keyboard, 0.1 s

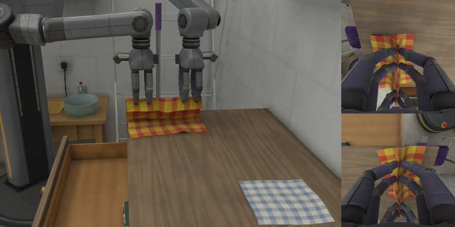R -92 423 1172, 0 100 -3, -15 3 99, 1, tips 22 -8 177, 22 13 177, -22 9 176, -22 -12 176. L 73 425 1195, 1 100 -3, 15 -3 -99, 1, tips 22 9 174, 22 -12 175, -22 -11 174, -22 9 175. Camera 1314, 1 38 93, 100 -1 0

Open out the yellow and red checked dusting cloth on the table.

R> a2 r20 w10 k1 e1 x1 L> a1 r20 w9 k1 x1
